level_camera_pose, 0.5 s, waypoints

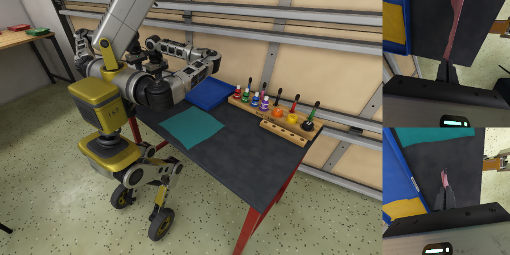R -185 491 924, 0 100 0, -70 0 -72, 2. L -316 490 1051, 1 100 0, -70 0 -71, 2. Base. Camera 648, -2 66 75, 100 3 0
R454623481500600500430500428002 L421623513501600500430500429002 B500500500

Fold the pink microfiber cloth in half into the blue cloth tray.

R454621481500600500429500429004 L421621513500600500429500429005
